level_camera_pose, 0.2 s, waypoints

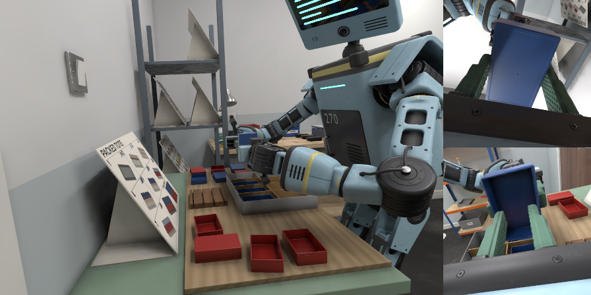R 80 152 942, 13 0 -99, -99 0 -13, 29. L 87 152 896, -13 0 99, -99 0 -13, 64. Base. Camera 344, -1 16 99, 100 5 0
R520538486513500401401500487029 L522538474487500599401500487064 B500500500

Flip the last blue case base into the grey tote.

R520538484 L522538474487500599401500487059
